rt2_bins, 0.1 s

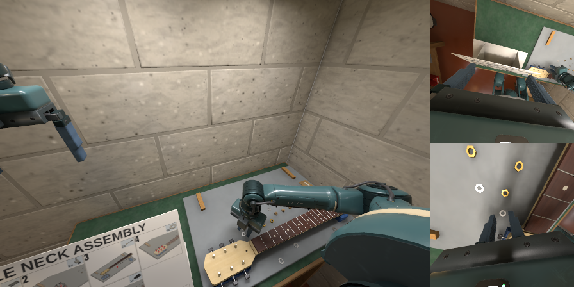R 337 -243 46, 0 2 -100, -87 -49 -1, 27. L 414 184 448, 0 0 -100, 0 -100 0, 110. Base. Head -22 32. Camera 112 -33 610, 79 -32 -53, -37 -93 0

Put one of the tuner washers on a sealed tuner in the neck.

0 128 128 126 128 128 128 203 128 128 128 128 128 128 0 128 128 128 128 128
